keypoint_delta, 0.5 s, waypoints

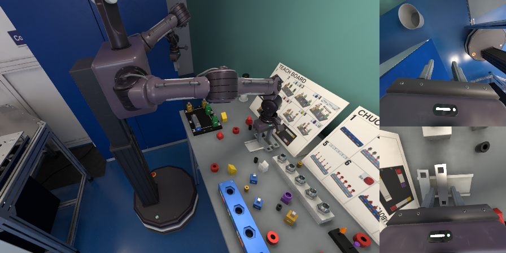R 291 665 619, 0 100 0, -96 0 -28, 40. L -158 565 1326, -1 100 0, -22 0 -98, 46. Base. Camera 707, -7 66 75, 99 11 0

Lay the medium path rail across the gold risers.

R502522503499499500499499499 L500500500 B500500500
